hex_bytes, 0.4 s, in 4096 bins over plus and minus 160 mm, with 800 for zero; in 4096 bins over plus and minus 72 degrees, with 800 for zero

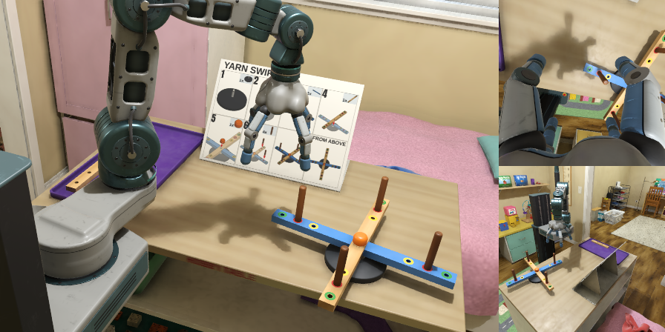R 100 529 973, 1 100 0, 63 0 -77, 159, tips 0 -91 158, 86 0 158, 0 86 158, -86 0 158. Base. Camera 773, 4 51 86, 100 -7 0

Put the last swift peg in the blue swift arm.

6F96C57B78008008000008008008008288007F48008287F47D78007F4800800800
